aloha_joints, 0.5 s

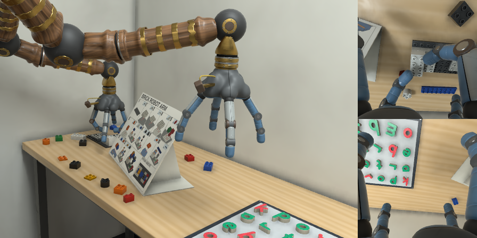R joints -73 50 77 95 -50 -103 -103, 631 26 268, 0 0 -100, 0 100 0, 195, tips 0 -110 179, 109 0 179, 0 109 179, -109 0 179. L joints -52 -49 70 96 46 -78 -24, 275 698 67, 1 1 -100, -100 7 0, 34, tips 0 27 162, 135 0 167, 0 -26 162, -139 0 164. Torso joints 584. Base. Camera 429 -851 540, 10 96 -25, 99 -9 5
[-0.904, -0.862, 1.221, 1.675, 0.807, -1.368, -0.427, 0.17, 0.000, 0.027, 0.162, 0.135, 0.000, 0.167, 0.000, -0.026, 0.162, -0.139, 0.000, 0.164, -1.271, 0.879, 1.346, 1.664, -0.875, -1.798, -1.798, 1.00, 0.000, -0.110, 0.179, 0.109, 0.000, 0.179, 0.000, 0.109, 0.179, -0.109, 0.000, 0.179, 0.584, 0.000, 0.000, 0.000]

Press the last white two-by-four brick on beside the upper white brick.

[-0.550, -0.797, 1.107, 1.863, 0.698, -1.464, 0.128, 0.20, 0.000, 0.029, 0.162, 0.146, 0.000, 0.157, 0.000, -0.029, 0.162, -0.145, 0.000, 0.158, -1.269, 0.880, 1.345, 1.660, -0.876, -1.797, -1.796, 1.00, 0.000, -0.110, 0.179, 0.109, 0.000, 0.179, 0.000, 0.109, 0.179, -0.109, 0.000, 0.179, 0.583, 0.000, 0.000, -0.001]
